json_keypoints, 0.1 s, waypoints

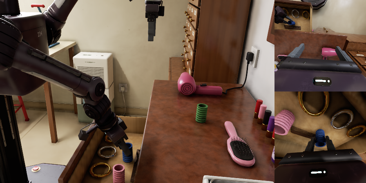R 491 -140 684, 35 26 -90, -60 80 0, 37. L 556 152 1032, 0 0 -100, 0 100 0, 110. Camera 623 -855 1195, -11 92 -38, 99 13 1
{"right": {"points": [448.8, -171.2, 791.6, 507.7, -162.4, 683.7, 473.6, -117.3, 683.6]}, "left": {"points": [556.3, 151.6, 1152.5, 556.1, 216.8, 1032.6, 556.0, 86.8, 1032.4]}}

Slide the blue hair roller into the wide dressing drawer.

{"right": {"points": [447.9, -171.2, 792.0, 516.9, -176.6, 684.0, 462.0, -104.6, 683.3]}, "left": {"points": [556.1, 151.4, 1152.6, 556.1, 216.5, 1032.6, 556.0, 86.5, 1032.6]}}
